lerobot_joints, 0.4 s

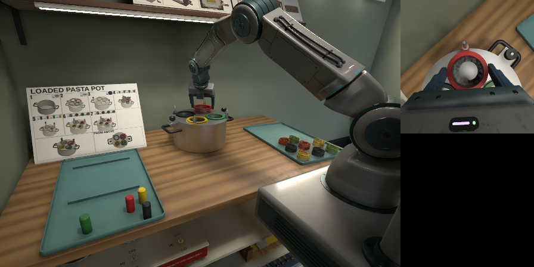R joints -30 51 -31 74 3 40 48, 751 73 1045, 37 -28 -88, -61 -80 0, 89. Torso joints 615. Base. Camera -141 531 1308, 83 -42 -38, -44 -90 2
{"j1.pos": -30.1, "j2.pos": 51.0, "j3.pos": -30.9, "j4.pos": 74.4, "j5.pos": 3.5, "j6.pos": 40.2, "j7.pos": 48.5, "grip.pos": 81, "t1.pos": 615.0, "forward.pos": 0.0, "left.pos": 0.0, "turn_left.pos": 0.0}

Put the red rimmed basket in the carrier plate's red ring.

{"j1.pos": -30.1, "j2.pos": 52.1, "j3.pos": -30.6, "j4.pos": 75.3, "j5.pos": 3.7, "j6.pos": 38.3, "j7.pos": 48.9, "grip.pos": 72, "t1.pos": 615.1, "forward.pos": 0.0, "left.pos": 0.0, "turn_left.pos": 0.0}
